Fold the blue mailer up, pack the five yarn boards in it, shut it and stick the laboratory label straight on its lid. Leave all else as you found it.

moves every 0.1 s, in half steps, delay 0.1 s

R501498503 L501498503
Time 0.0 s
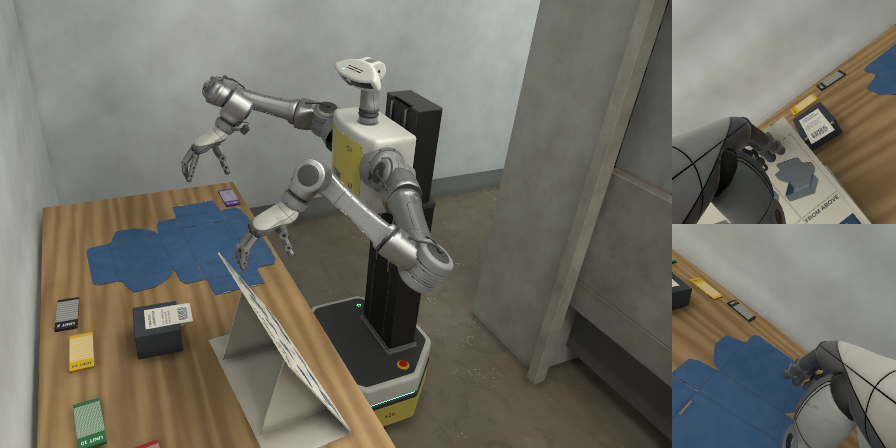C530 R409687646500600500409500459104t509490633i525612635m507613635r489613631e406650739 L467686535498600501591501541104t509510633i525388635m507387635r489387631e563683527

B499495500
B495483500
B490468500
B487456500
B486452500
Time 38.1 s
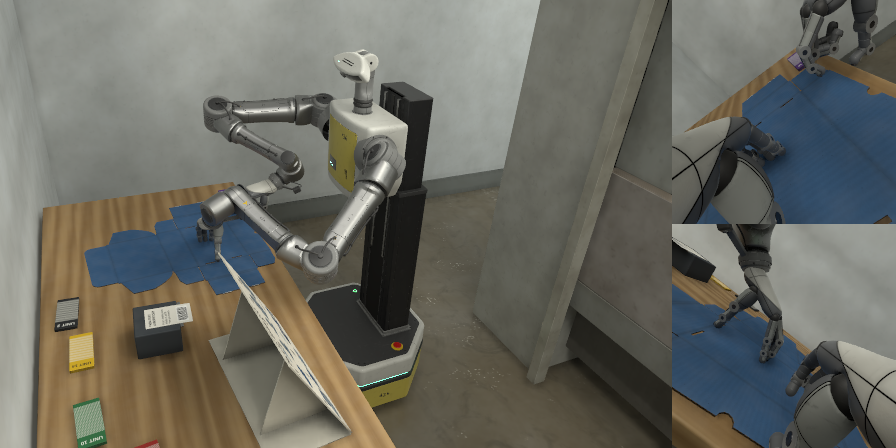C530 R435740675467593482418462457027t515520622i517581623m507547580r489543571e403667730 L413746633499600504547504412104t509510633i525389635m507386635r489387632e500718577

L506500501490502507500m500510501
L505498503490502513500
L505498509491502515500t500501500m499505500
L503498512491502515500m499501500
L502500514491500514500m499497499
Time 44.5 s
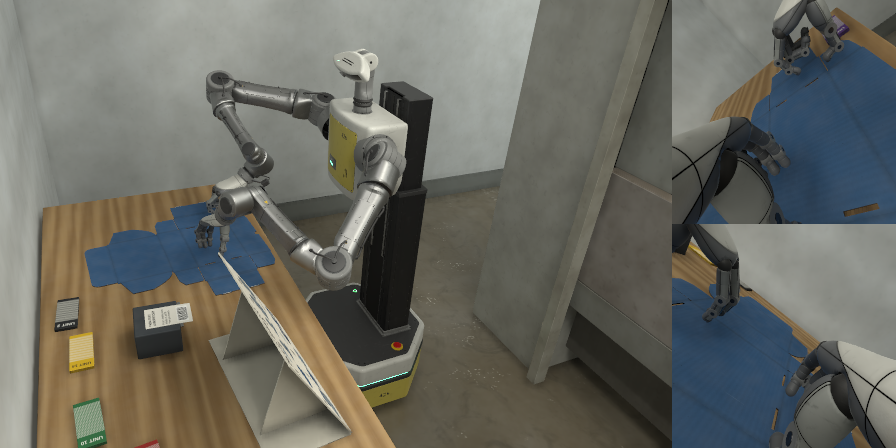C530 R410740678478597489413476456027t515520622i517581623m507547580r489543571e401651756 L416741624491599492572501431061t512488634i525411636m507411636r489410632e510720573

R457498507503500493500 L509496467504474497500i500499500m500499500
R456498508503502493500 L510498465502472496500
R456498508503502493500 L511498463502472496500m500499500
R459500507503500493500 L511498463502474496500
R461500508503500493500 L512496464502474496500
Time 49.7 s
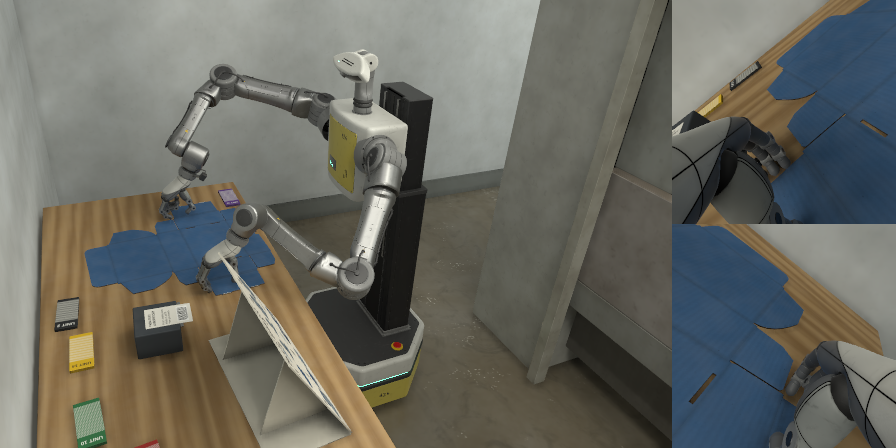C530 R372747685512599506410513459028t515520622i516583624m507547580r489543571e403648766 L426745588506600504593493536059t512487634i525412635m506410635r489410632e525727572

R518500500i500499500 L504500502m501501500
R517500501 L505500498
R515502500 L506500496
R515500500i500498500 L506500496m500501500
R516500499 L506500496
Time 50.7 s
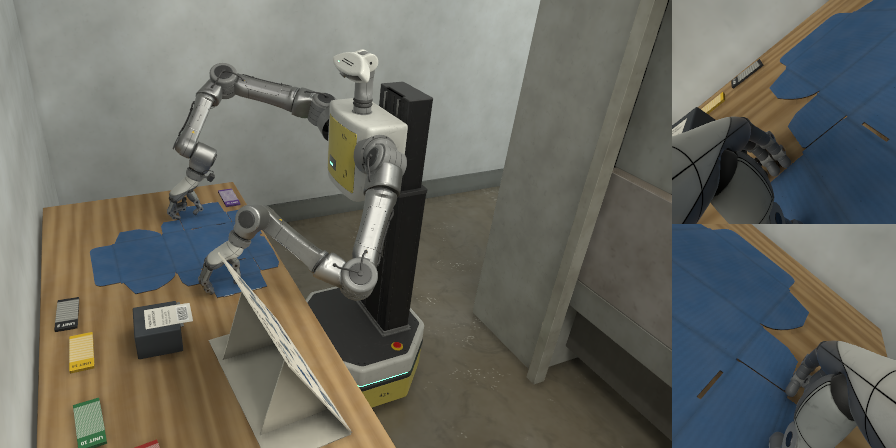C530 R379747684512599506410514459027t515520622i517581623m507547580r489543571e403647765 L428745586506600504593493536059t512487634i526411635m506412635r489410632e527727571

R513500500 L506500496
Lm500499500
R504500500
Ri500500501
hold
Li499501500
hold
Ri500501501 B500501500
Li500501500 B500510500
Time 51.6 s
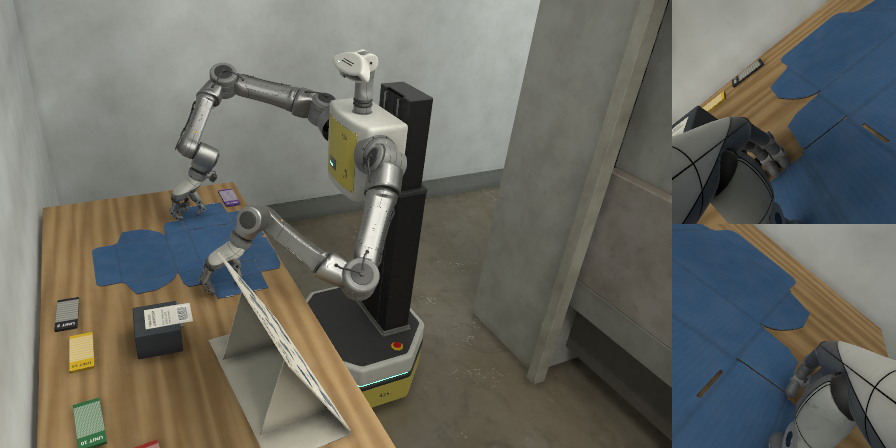C530 R381747684512599506410514459027t515520622i517580623m507547580r489543571e403647765 L429745585506600505593493536059t512487634i525411635m506412635r489410632e528727571

B500524500
B500535500
B500536500
Ri500502500 B500527500
Li500499500
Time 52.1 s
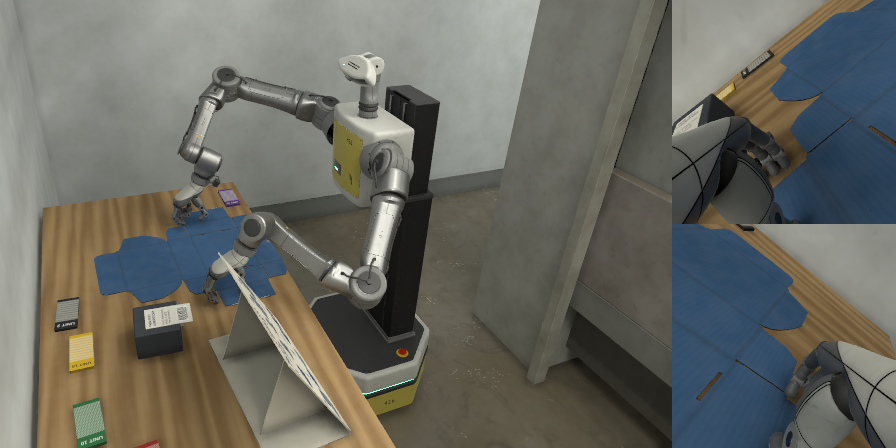C530 R386747672512599506410514459027t515520622i517581624m507547580r489543571e408647754 L434746574506600505593492536059t512487634i525412635m506411635r489410632e534726559

hold
hold
hold
hold
hold
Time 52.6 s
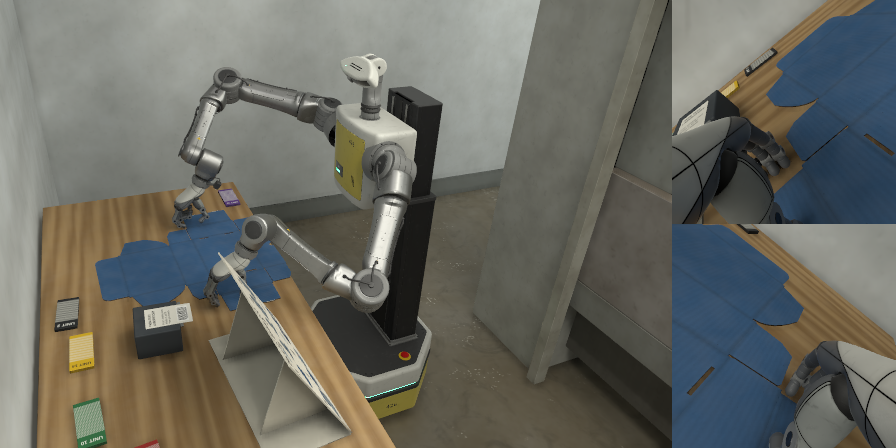C530 R387748671513599506410514459027t515520622i517581623m507547580r489543571e409647752 L435745572506600504593492536059t512487634i525411635m506411635r489410632e534726557

hold
Li500501500
Ri499500501 L502500501
Lm501500500
R502498501 L502498501
hold
B498500500
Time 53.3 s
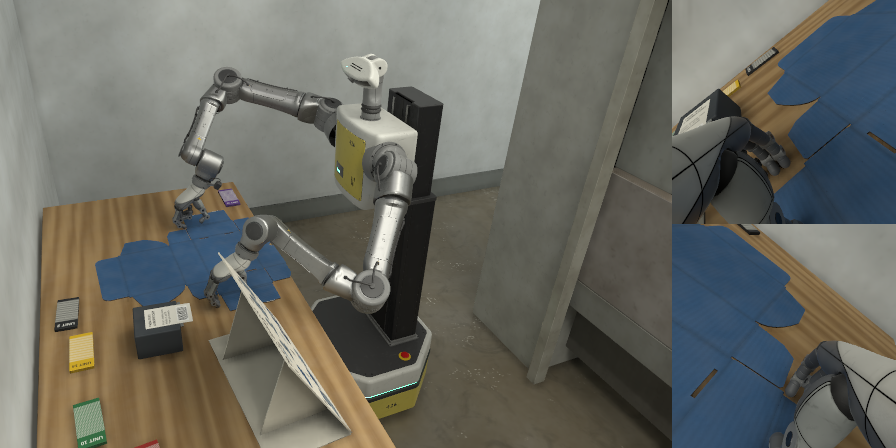C530 R387747670512599506410514459027t515520622i516581624m507547580r489543571e409647751 L435745571506600504593493536059t512487634i525411635m507411635r489410632e535726557

B496500500
Lm499500500 B495500500
B494500500
B493500500
B491500500
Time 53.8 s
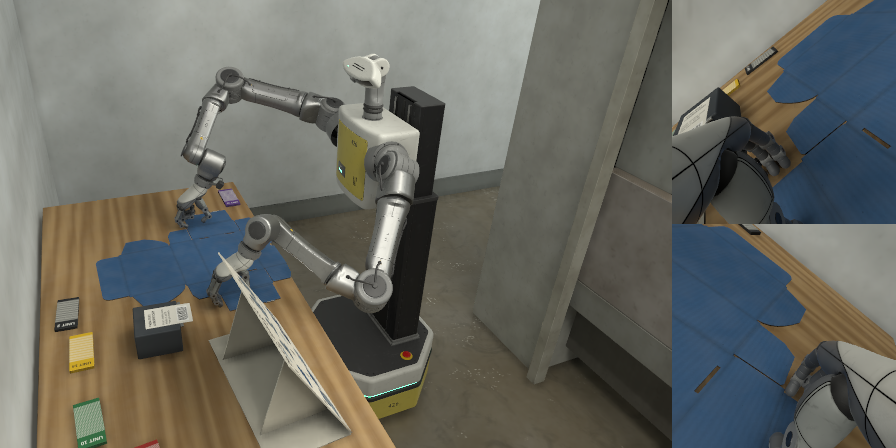C530 R389747671512599506410514459028t515520622i516582624m507547580r489543571e411647752 L437745572506600505593492536059t512487634i525412635m506411635r489410632e536726558

Ri500499499 B490500500
B490500500
B490500500
B489500500
B489500500
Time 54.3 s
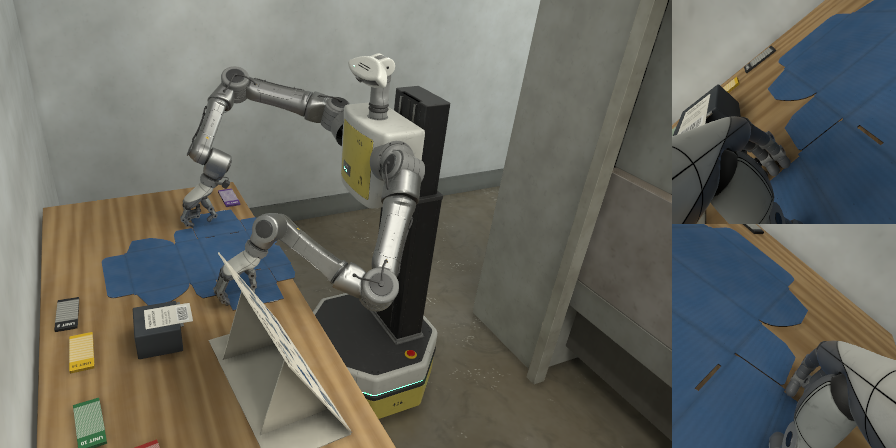C530 R394747673513599506410514459027t515520622i517581623m507547580r489543571e415647754 L441745574506600505593492536059t512487634i525411635m506411635r489410632e541726560

B490500501
B490500501
B491500500
B492500500
B493500500
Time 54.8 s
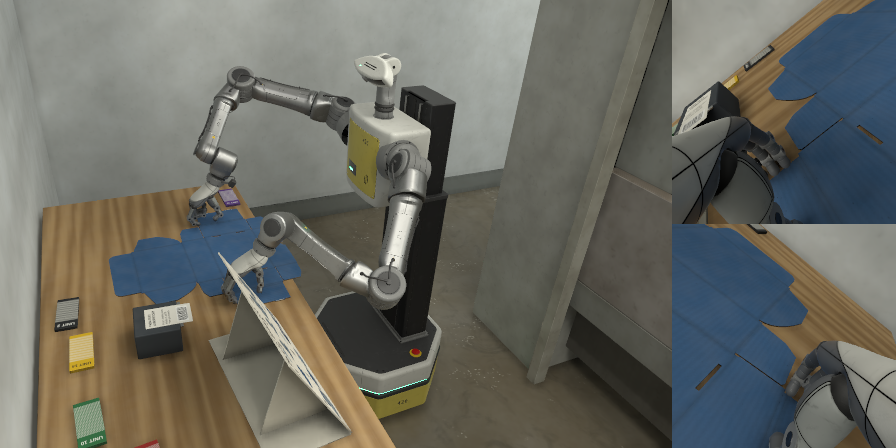C530 R399747675513599506410514459027t515520622i516581623m507547580r489543571e420647756 L447745577506600504593493536059t512487634i525411635m506411635r489410632e546726562

B494500500
Ri500500501 B496500500
Lm501500501 B498500500
B498500500
Ri500499500 B490500500
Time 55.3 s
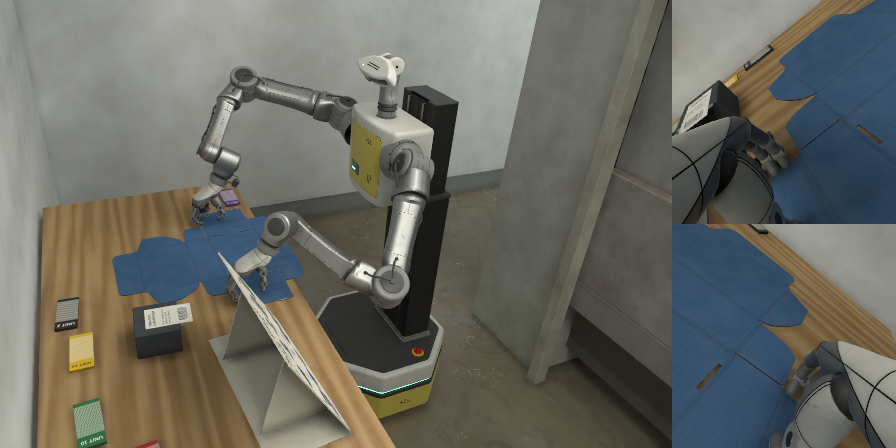C530 R401747676512599506410514459028t515520622i516582624m507547580r489543571e422647757 L449745577506600504593493536059t512487634i525411635m506411635r489410632e548726563

B476500500
Lm500501500 B463500500
B460500500
B469500500
B485500500
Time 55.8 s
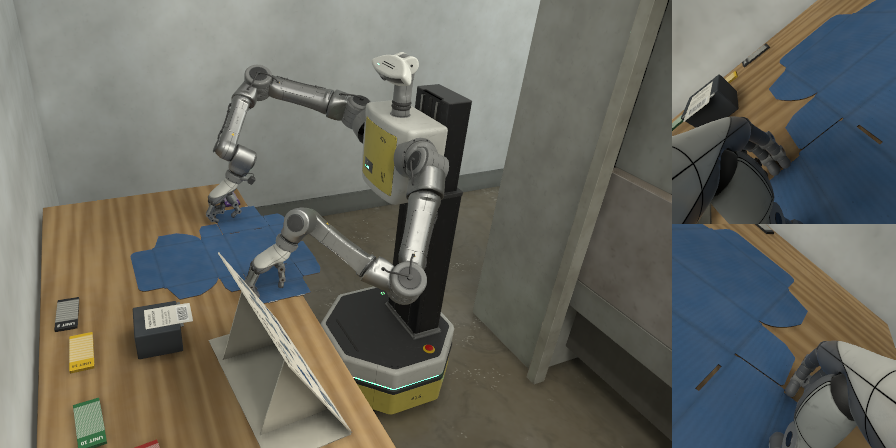C530 R413747682512599506410514459027t515520622i516581624m507547580r489543571e434647763 L461745583506600504593493536059t512487634i525412635m507411635r489410632e561726568

hold
hold
Ri500503501 Li500496501m500497501
Ri499506502 Li500493501m500496501
Ri499507502 Li500493501m500496501
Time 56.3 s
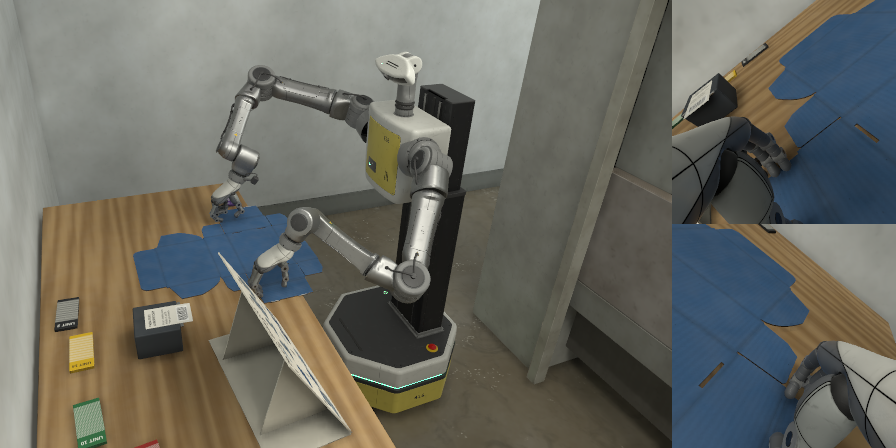C530 R416747683512599506410514459026t515520622i517577622m507547580r489543571e438647764 L464745584506600504593493536056t512487634i525415635m507413635r489410632e563726570

Ri499506502 Li501494500
Ri499506502 Li501494500
Ri499506502 Li501493500
Ri499507502
Ri498507502 Lm500497501
R504494500499500502500 L500494504500504500500i500495500
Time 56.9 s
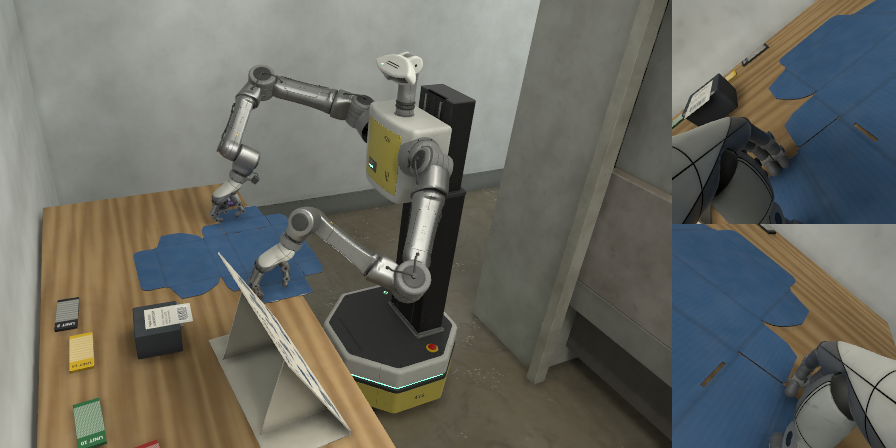C530 R416747683512599506410514459027t515520622i517580623m507547580r489543571e438647764 L464745585506600504593493536059t512487634i525411635m507412635r489410632e564726570

R512482499498500504500i498507502 L500484509499510502500
R521472499497500507500 L500472515499516502500i499500500m500498500
R530466497495500511500i500498499 L502464523498522504500i500504500m500501499
R539472496494502513500i501495499 L501470527498528504500i500504500m500502499
R540484494495500511500 L498486528499528502500
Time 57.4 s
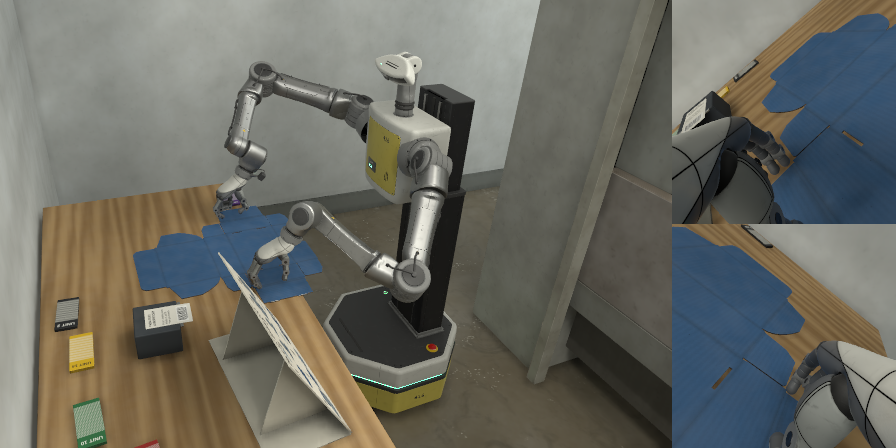C530 R421742682506600503409507458029t515521622i516585624m507547580r489543571e439644765 L464739588504600502597495523061t512487634i525410636m506410635r489410632e563724568

R543494494495500511500 L495496529502528501500i500501500
R545498493495500511500i500499499 L493498530502528501500
R552496489495500511500 L492498532501528503500
R555496486496500509500 L491498533501528503500
R558496485498500510500 L490498535501528503500
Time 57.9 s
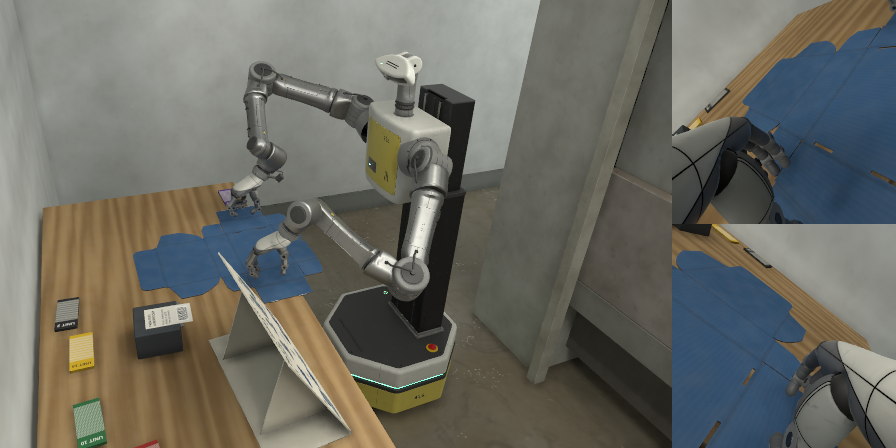C530 R432740679496600498409496459027t515520622i517581623m507547580r489543571e438643763 L462739596504600502600497498060t512487634i525411636m506411635r489410632e562722567

R559498483497500512500 L490498535501528503500
R559498481495500511500 L492498536502528501500
R561498482495500511500 L492498536502528501500
R563498483495500511500e499512436 L489498537501530503500
R562500485495500511500 L489500537501530503500
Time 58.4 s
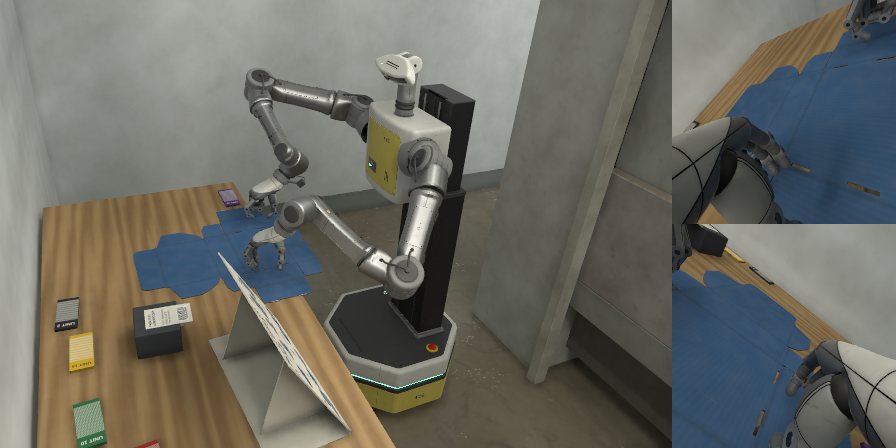C530 R447740674487599494410485459027t515520622i517581623m507547580r489543571e437646751 L460739605503600501596498472060t512487634i525411636m506411635r489410632e558721568

R561500487496500509500 L490498535501528503500
R560500486496500509500 L491498533502528501500
R556500484497500512500 L491500533502528501500
R554500483497500512500 L490500535501528503500
R553500485495500511500e518520424 L491500533501528503500
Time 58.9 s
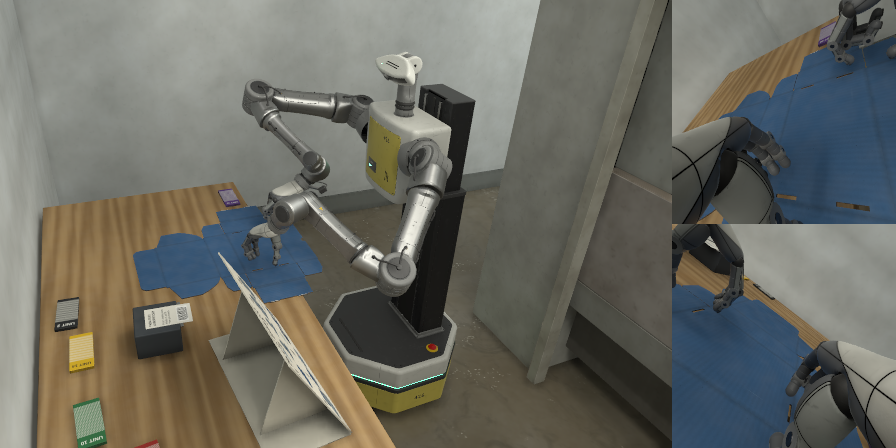C530 R462740669477597490412475460027t515520622i517581623m507547581r489543571e438651733 L457739613502600501585499448060t512487634i525411636m506411635r489410632e553719569

R550500488495500511500e526506417 L489498532501528503500
R546500491495500511500e532494413 L490498531501528503500
R541498493495500511500e537488416 L493500530501528503500
R536508495497500512500e543496418 L495502529502528501500
R530520497497500512500e543508423 L494500528502528501500
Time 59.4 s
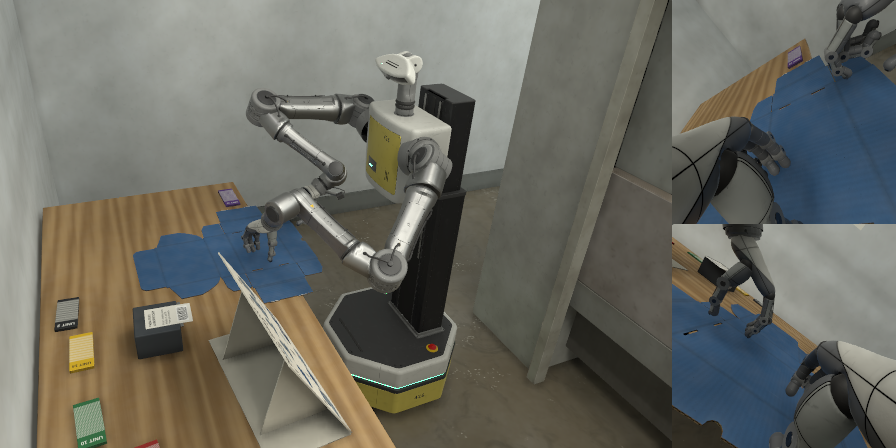C530 R473740666468594485415465461027t515520622i517581623m507547580r489543571e445652711 L455739621500600502569501427060t512487634i525411636m506411635r489410632e547718570

R523532498496500509500e540516433 L493506523502526501500
R513540500497500505500e535516444 L495514520499524502500
R505538503498500504500e528516460 L500522515500520500500
R501528503 L499518511500516500500
R501518503 L501514507500510500500
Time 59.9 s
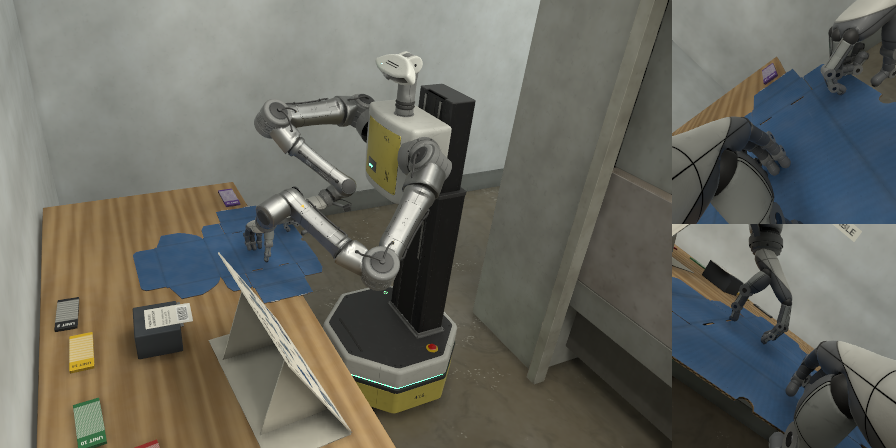C530 R477749665462591482417458462027t515520622i517581623m507547581r489543571e455656694 L454743625500600503551502414060t512487634i525411636m506411635r489410632e542717572

hold
L501500503
hold
hold
L501502503
R501500503 L501508503
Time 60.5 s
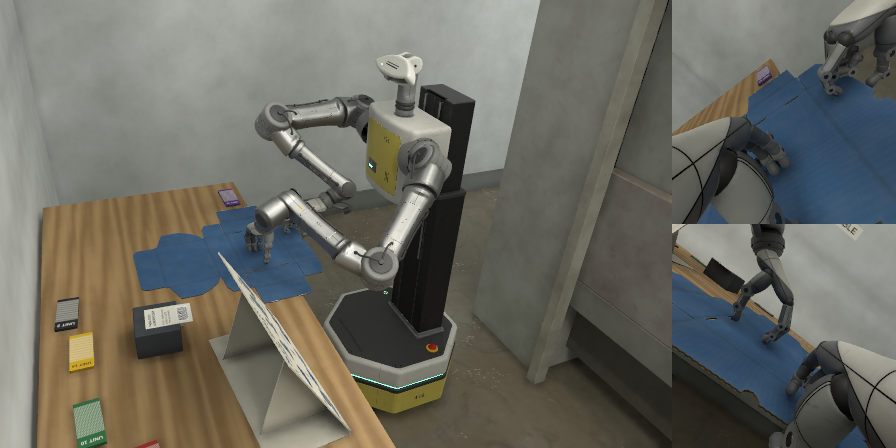C530 R477750665462591483417459462027t515520622i517581623m507547580r489543571e456658693 L454745626500600503549502413060t512487634i525411636m506411635r489410632e541718573

L502514501
L502516501
L502518501
L502514501
L502512501
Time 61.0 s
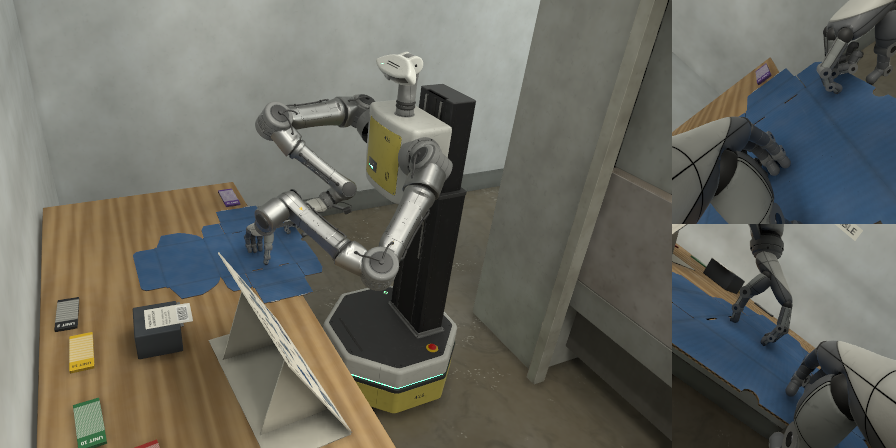C530 R477750665462591482417458462027t515520622i517581623m507547581r489543571e456658693 L454746626500600502549502413060t512487634i525411635m506411635r489410632e541719573

L502510501
hold
hold
L502508501
hold
Li500501500
Lm500501501
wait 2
R494498499
R486498496
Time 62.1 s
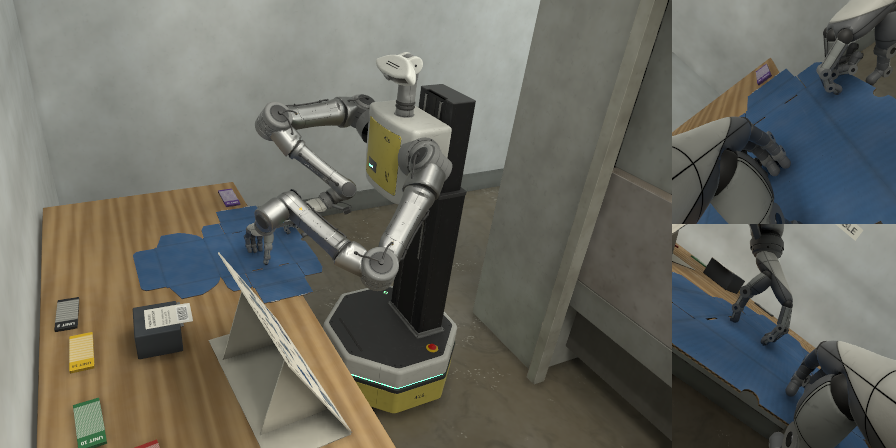C530 R477750665462591483417459462027t515520622i517581623m507547581r489543571e456658693 L454746626500600502549502413059t512487634i525412635m506411635r489410632e541719573

R481498493
R482500492 Li500499500
R484500492
R486498493501502498500
R488496497e497482505
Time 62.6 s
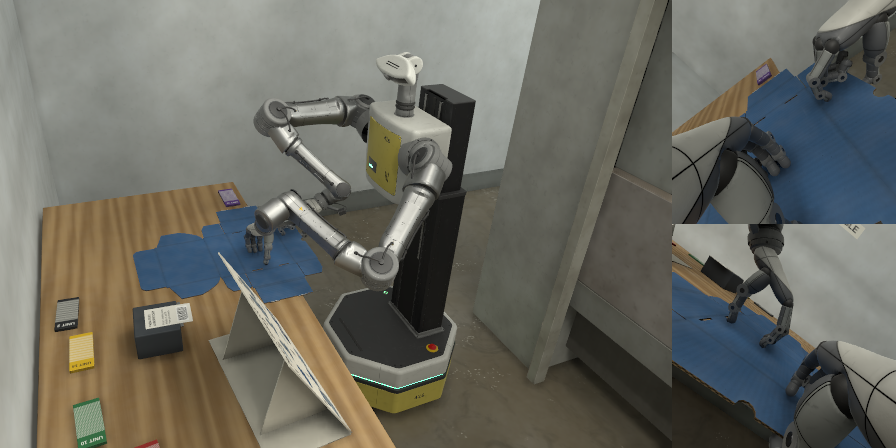C530 R472750663462591483417459462027t515520622i517581623m507547580r489543571e455656695 L454746626500600502549502413060t512487634i525411635m506411635r489410632e541719573

R492492498501500498500e505474498
R498486499501498498500e508466497
R498480499502500496500e508460502 Lm500499500
R497476501503500495500e502462510 L502510501t500499500
R497476501503500495500t500501500
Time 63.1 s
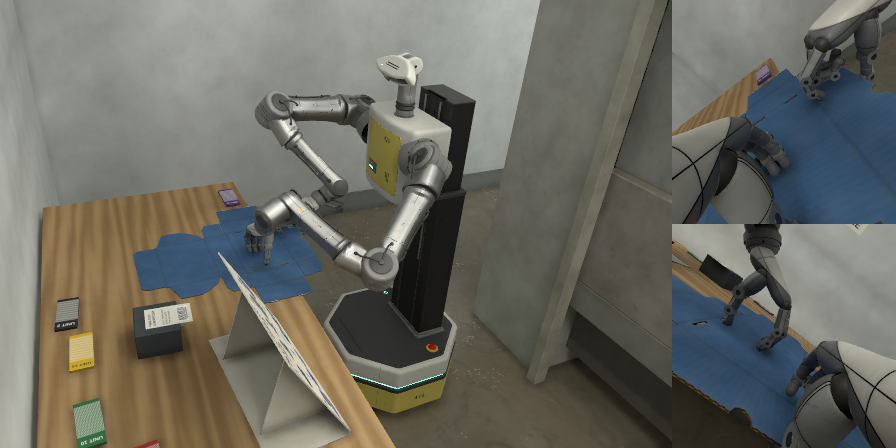C530 R471748662465592484416461462029t515519622i517581623m507547581r489543571e456649695 L454746626500600502549502413060t512487634i525411635m506411635r489410632e541719573

R497478501503500495500t500502500 L502508501
R498478499503500495500 Li500501500m500500501
R495476497503500495500 L502510501
R493476497503500493500t501504499
R490478498503500493500 L502512501
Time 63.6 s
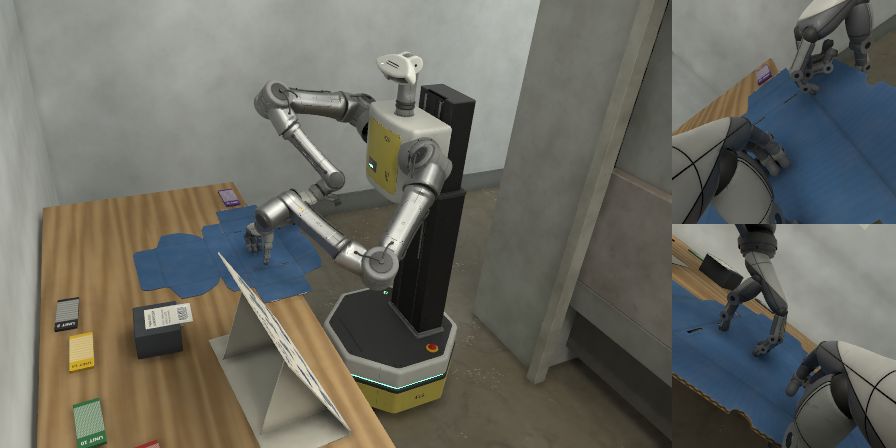C530 R470743662468594486415465461030t514518623i517581623m507547581r489543571e455642699 L454745626500600502549502413060t512487634i525411635m506411636r489410632e541718573

R490478498503500495500t501505499 L502510501
R490480498503500495500 Lm500500499
R488480497503500495500t501506498
R488482497503500495500
R488484497503500495500t501506498 L502510501
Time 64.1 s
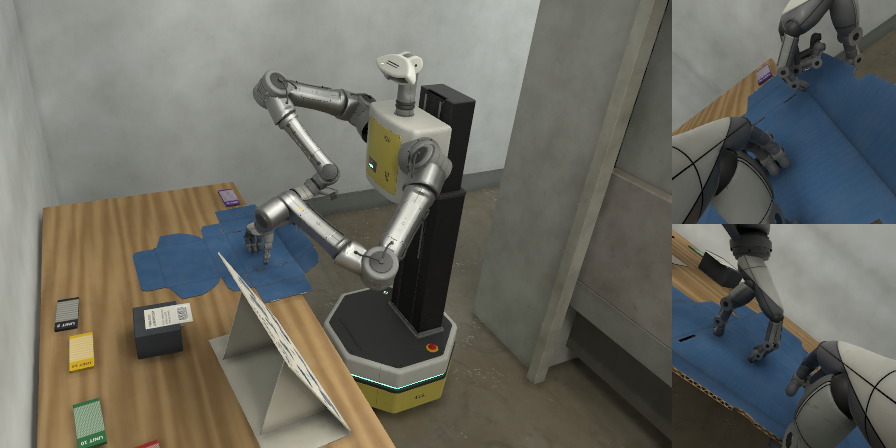C530 R467738661473596488413471460029t514518623i517581623m507547580r489543571e454635705 L454745626500600502549502413060t512487634i525411635m506411635r489410632e541718573

R492486498t501506498 Li500502500
R494490499502500496500
Rt501506499 L504510502
Rt501506499 L504510502m500500501
R500496500
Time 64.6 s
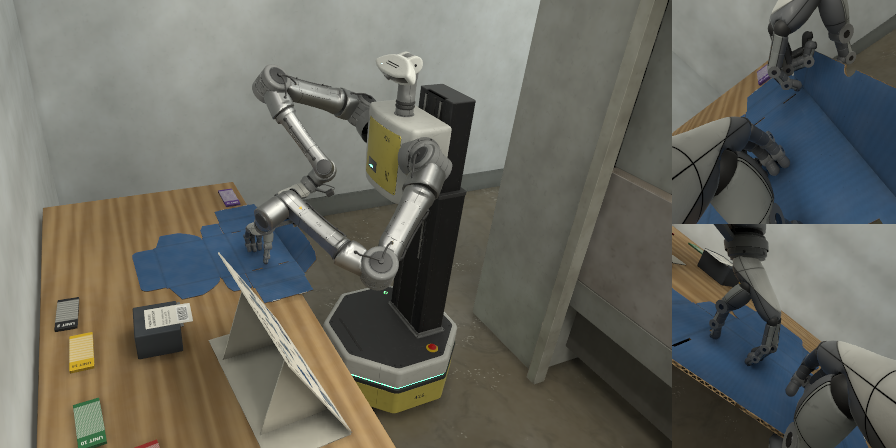C530 R466736660475596489412473460028t515520622i517581623m507547581r489543571e453632708 L453745626500600503549502413060t512487634i524411635m506411635r489410632e541718573

hold
hold
Li501503501
hold
hold
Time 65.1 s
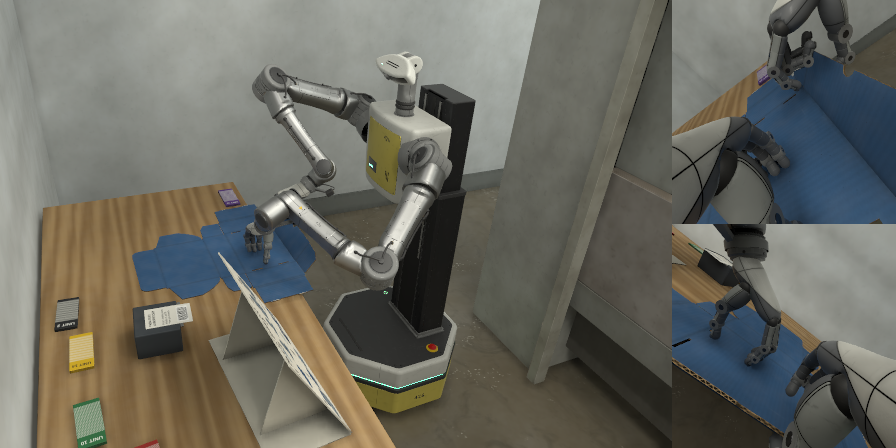C530 R466736660475596489412473460027t515520622i517581623m507547580r489543571e453631708 L453745626500600503549502413060t512487634i524411636m506411636r489410632e541718573

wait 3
Li501502500
L504514502t500500501
L504518502
hold
L504516500i501502499
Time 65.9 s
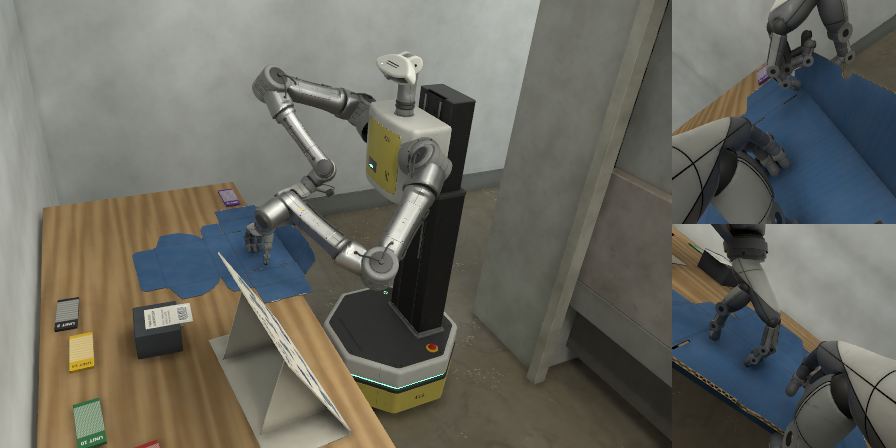C530 R466736660475596489412473460027t515521622i517581623m507547581r489543571e453632708 L453745626500600503549502413059t512487635i525412636m506411636r489410632e541718573

hold
Rt501504499
Li499498501
Lt500500499
Li499498500m501501500
hold
R498496499499502497500 L502516501
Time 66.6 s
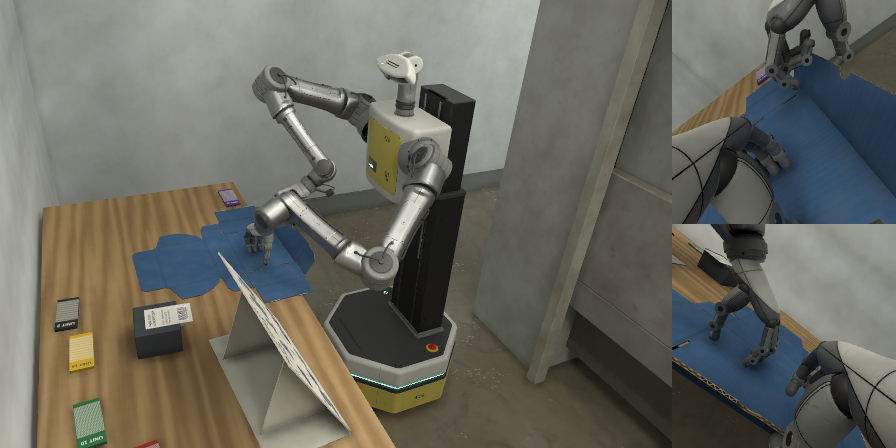C530 R466736660475596489412473460027t515521622i517581623m507547580r489543571e453632708 L454746626500600502549502413059t512487634i525412636m506411635r489410632e541719573

R496494498 Lt500501500
R491490496502500496500t501504499
R486488493503500495500
R485488491502500492500 L504518502t500500501i500498500
R484488492502500492500t501504499
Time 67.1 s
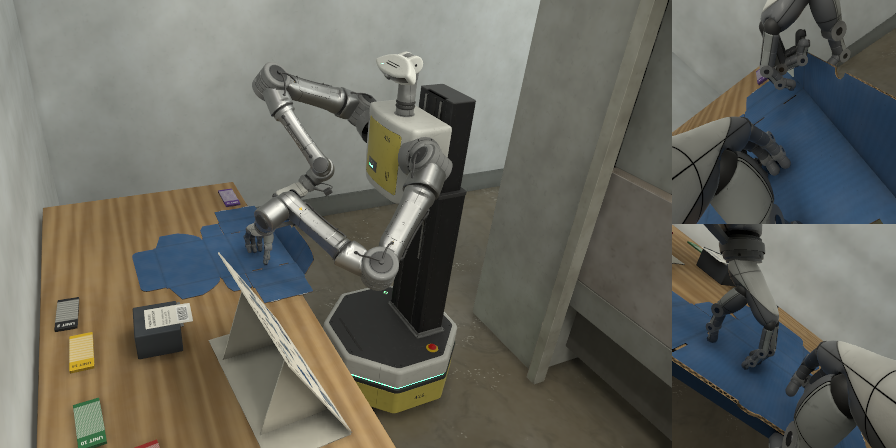C530 R464735659478597490412475460028t515520622i517581623m507547581r489543571e452630711 L453746626500600502549502413059t512487633i525412635m507411635r489410632e541719573

R482490492503500495500
R482490492503500495500
R482492492503500495500 Li500497501
R479494492503500495500
R479498492503500495500 Lm500501501
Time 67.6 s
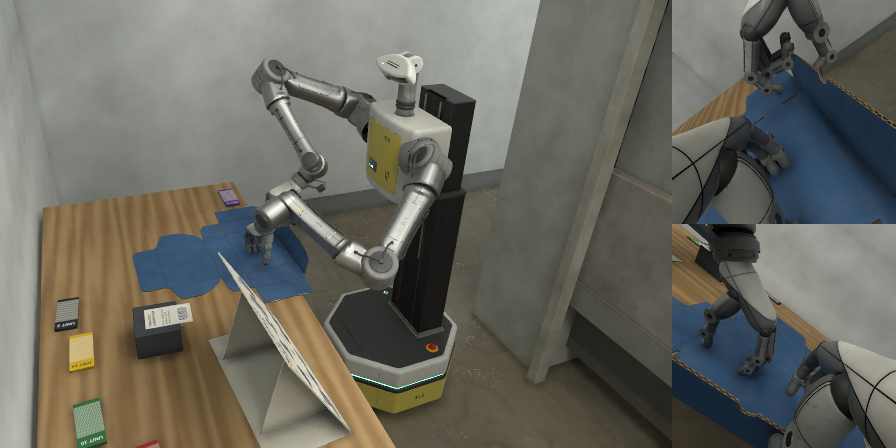C530 R460733657483598492411481460028t515520622i517581623m507547581r489543571e451627716 L453746626500600502549502413059t512487634i525412635m507411635r489410632e541718573

R479498492501500494500 L503518499
R479498492501500494500 Li500496500
R477500492503500495500
R480500491503500495500
R482502492503500495500
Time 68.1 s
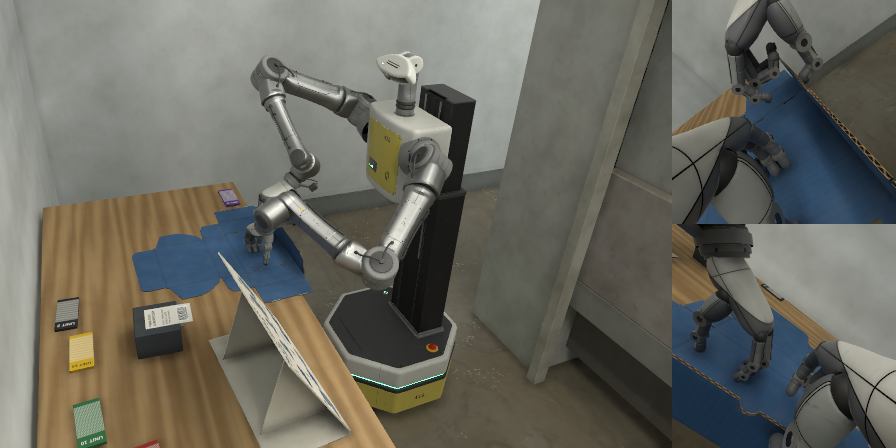C530 R455733655487599494410486459028t515520622i517581623m507547581r489543571e449627720 L453746626500600502549502413059t512487634i525411636m507411635r489410632e541719573

R483502494 Li500499500
R486502496502500496500t501505499
R490502498
Li500499500
Li501500500m499500500
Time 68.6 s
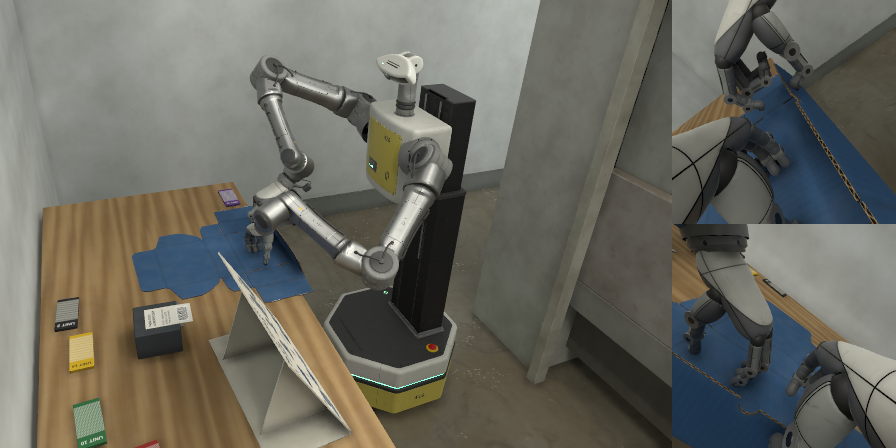C530 R452734654490599495409489459028t515520622i517581623m507547581r489543571e449627721 L453746626500600502549502413060t512487634i525410636m507411635r489410632e541718573

Li500501500
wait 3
Li500502500
Lt500501500
Rt501506499
Rt501506500 Lm500500501
Lt500501501i500503500
hold
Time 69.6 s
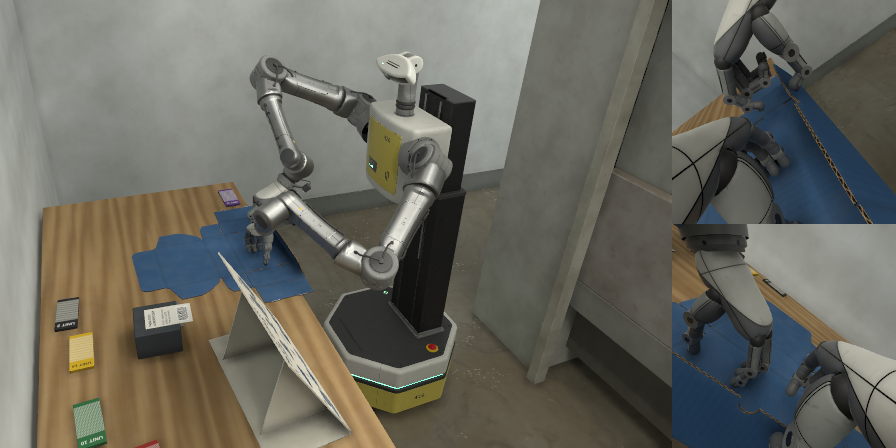C530 R452734654490599495409489459027t515520622i517581623m507547581r489543571e448628722 L453746626500600502549502413060t512487634i525410635m506412635r489410632e541718573

hold
R503500504t501504499
R507500508500498500500 Lm501499500
R513500510502496501500 L504518500t500501500
R516502512
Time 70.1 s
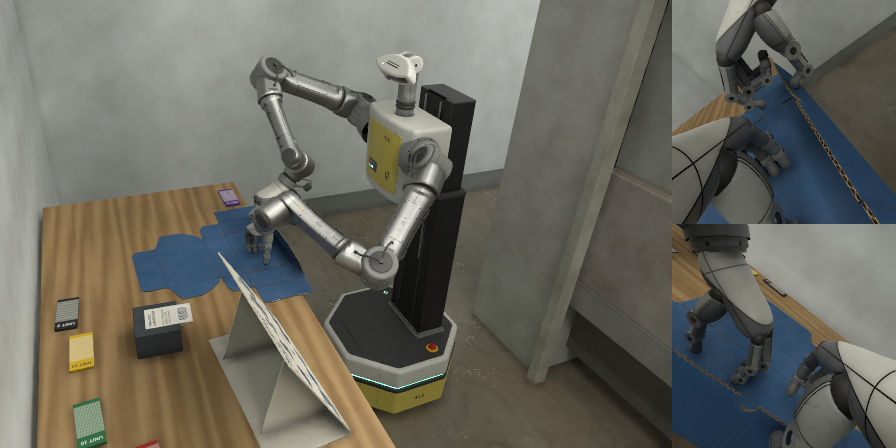C530 R453734654490599495410489458026t515522622i517581623m507547581r489543571e449627722 L453746626500600502549502413059t512487634i525412635m506412635r489410632e541718573

R519502511t500502500
R521504512t500501500 Lm500499501
R523506513
R521506512t500500501 Li501500500
R520506509e504500491
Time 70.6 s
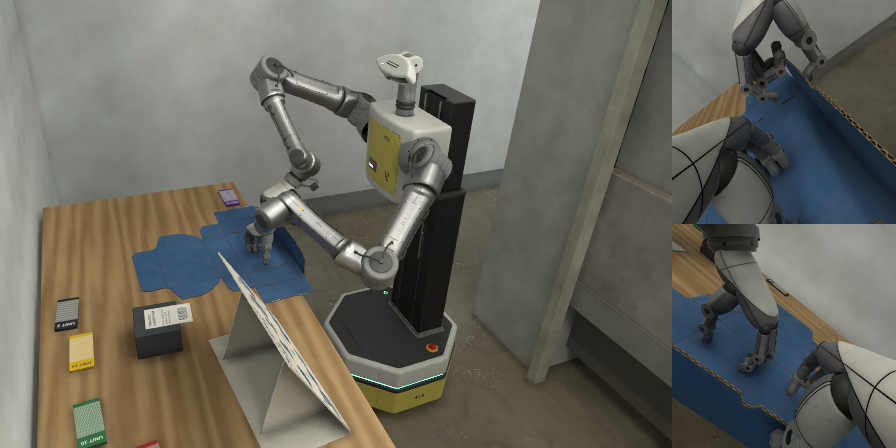C530 R458734657490599496410489457025t515523622i517581623m507547580r489543571e449627721 L453746626500600502549502413059t512487634i525412635m507412635r489410632e541718573

R516506508t500499500e504500491 Lt500501500
R513506506
R509506504
Li500500501
hold
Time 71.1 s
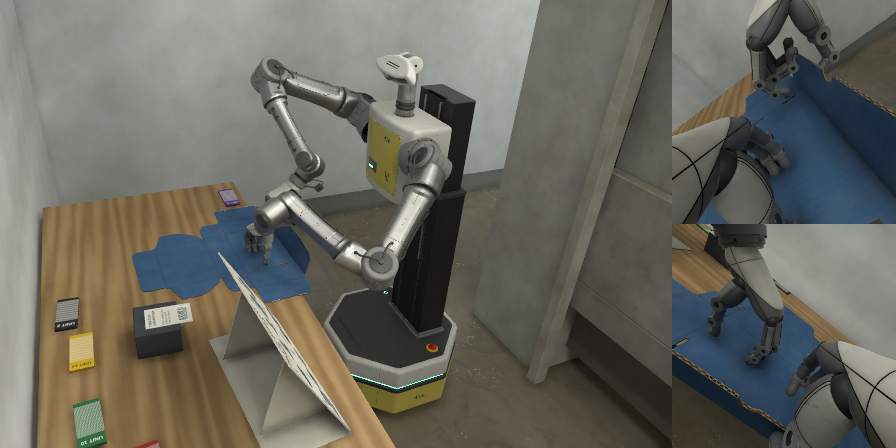C530 R462736659490599496410489457027t515521622i517581623m507547581r489543571e450628718 L453746626500600502549502413059t512487634i525412635m507412635r489410632e541719573

Lm500498501
Rt500500501 Li499499500
hold
hold
hold
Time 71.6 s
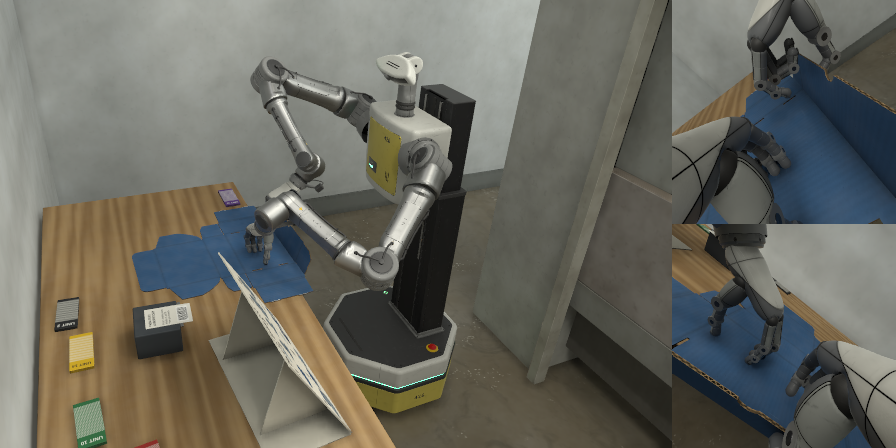C530 R462736659490599496410489457027t515520623i517581623m507547581r489543571e450628718 L453746626499600502549502413059t512487634i525412636m507411635r489410632e541719573

R496496498t500500499
R491494496
R486492493t500501499
R483492494501500498500
R482492492 Li500499499
R482496492t501503499 Lm500498500
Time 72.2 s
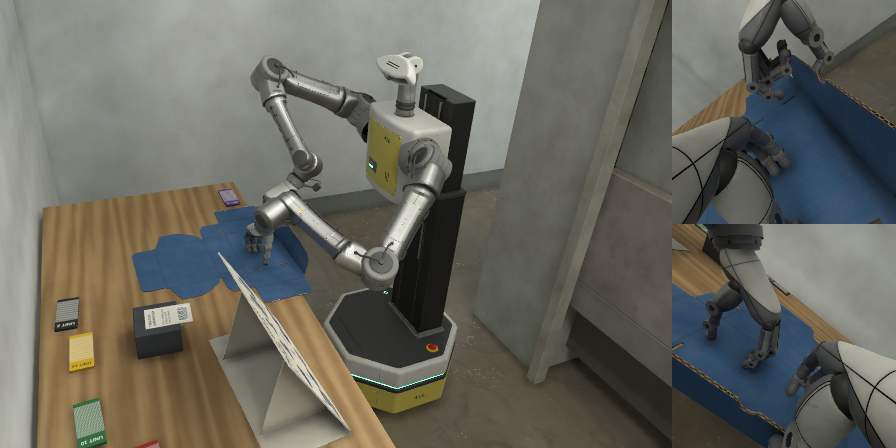C530 R459735658490599496410490457029t514519622i517581623m507547581r489543571e450627720 L453746626499600502549502413059t512487634i525412636m506411635r489410632e541719573

R480496491 Li500498500
R481498493 Li500500501
R480498491t501504500
R480500491 Lm500498501
R480502491t501505500
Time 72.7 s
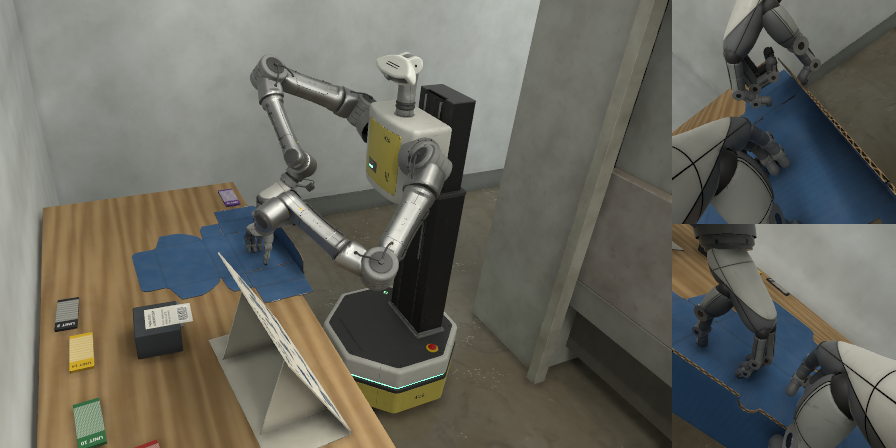C530 R455734655491600496410490457029t514519622i517581623m507547581r489543571e449627721 L453746626500600502549502413060t512487634i525411635m507411635r489410632e541719573

R482502492
R482504492t501506499
R479506492
R479508492t501507499 Lm500499501
R481510493t501507499 Li500501500
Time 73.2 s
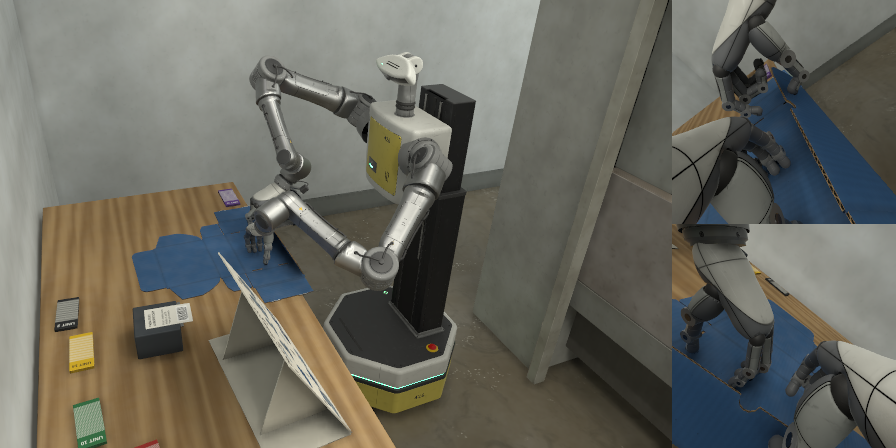C530 R450735653491600496410490457029t514518622i517581623m507547581r489543571e448628722 L453746626500600502549502413060t512487634i525411636m507411635r489410632e541719573

R481512493t501507499
R483514494t501507499
R485514495
R486514496
R486514496
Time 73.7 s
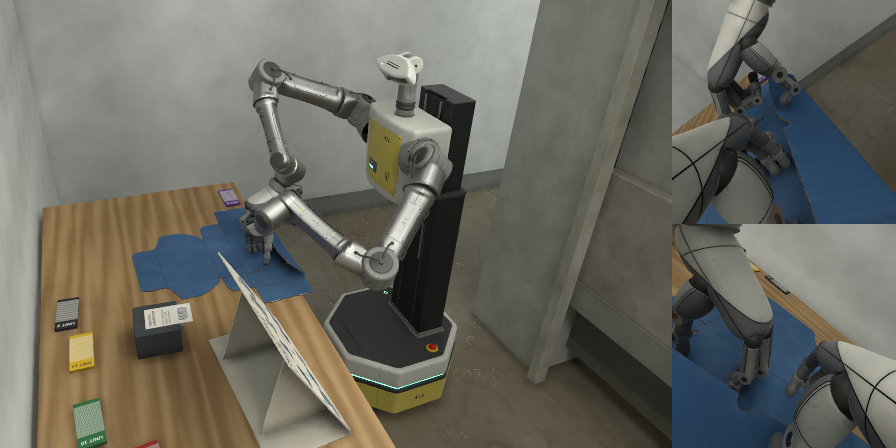C530 R446738651491600496410491457028t515520622i517581623m507547581r489543571e447631722 L453746626499600502549502413060t512487634i525411636m506411635r489410632e541719573

R488514497t501508500 Li500501499m500499500
Rt502510500
R494512499t502511501 Lt500501501
Li500499501
Rt502512501 Lm501500501
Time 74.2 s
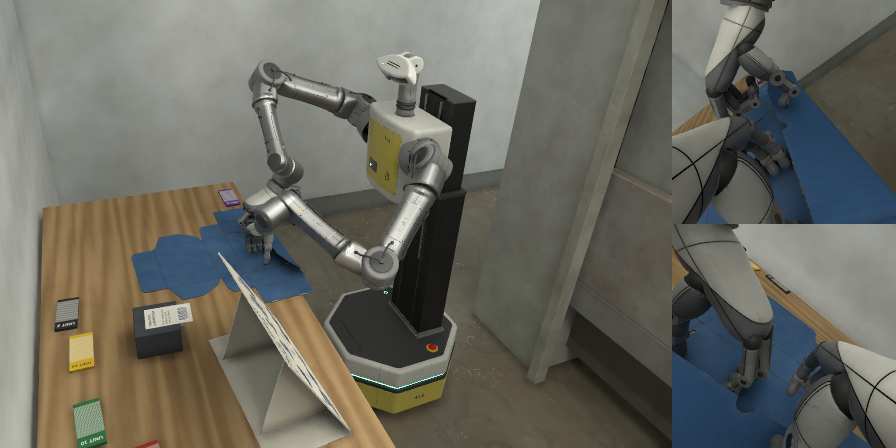C530 R445738650492600497410491457030t514518621i517581623m507547581r489543571e447632722 L453746626499600502549502413059t512487634i525412635m506411635r489410632e541719573

Rt502511501
hold
Rt502511501
Lt500502500
Li501498500
Rt502511501
hold
Rt502511501
Lt500502500
R497508501t502510501
R499502502 Li500498500
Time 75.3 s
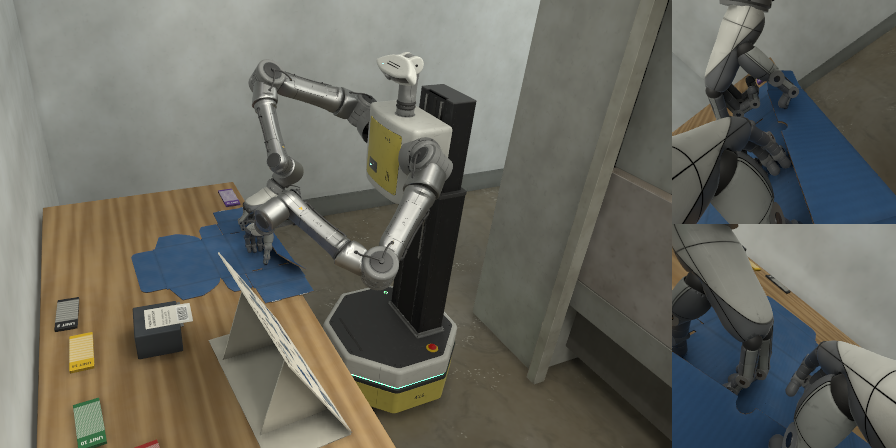C530 R445738650492600497410491457029t514518622i517581623m507547581r489543571e447632722 L453746626499600502549502413059t512487634i525412636m507411635r489410632e541719573

R505496504498498504500t502510501
R512490508e505488498
R517488510e505486498
R522488510e504488500 Lt500501500
R525490512t501503499e503492499 Li500497500
